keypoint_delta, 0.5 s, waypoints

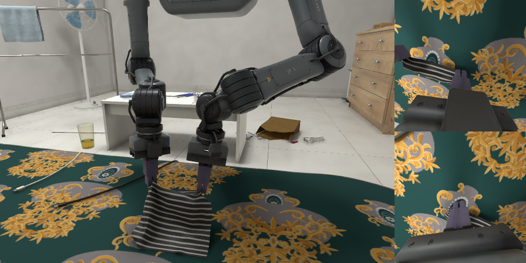R -129 334 658, -2 100 -6, 87 5 49, 3. L 8 335 621, -15 99 -1, 98 15 -10, 2. Base. Camera 584, 0 29 96, 100 1 0

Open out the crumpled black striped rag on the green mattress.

R514561549499503531525495546 L514560549507498538516500537 B500501500
